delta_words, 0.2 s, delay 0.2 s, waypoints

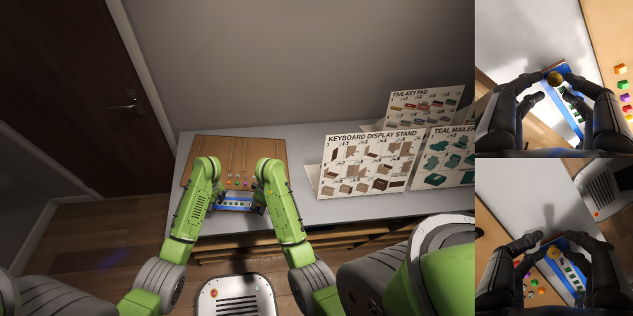R 100 716 310, 0 100 0, -51 0 -86, 31, tips 18 -24 147, 18 23 146, -18 23 146, -18 -23 146. L -97 720 321, 0 100 1, 55 0 83, 31, tips 18 23 147, 18 -24 147, -18 -23 147, -18 23 146. Base. Head -6 52. Camera 772, 0 79 61, 100 0 0

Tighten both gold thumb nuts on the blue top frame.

R right 1 away 16 ccw 51 open 1t500500500i500500500m500500500r500500500 L right 4 down 1 away 16 tipnear 1 ccw 54t500501500i500501500m500499500r500501500 B500500499 E496499
